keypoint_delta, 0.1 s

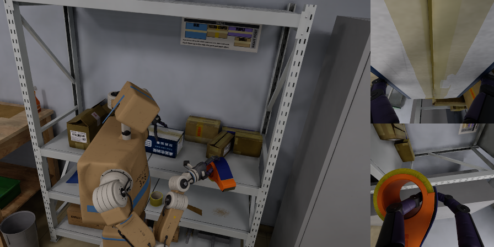R 196 679 1034, 72 -4 69, 9 -99 -14, 20, tips 0 -23 145, 0 14 146. L -90 866 1611, 45 88 -13, 29 0 96, 126, tips 0 94 132, 0 -92 134. Base. Camera 976, 3 43 90, 100 -7 0

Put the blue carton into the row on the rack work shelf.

R500499501501486497499516501t500530486i500464479 L469506551491502510510501505t500475512i500539515 B500500500
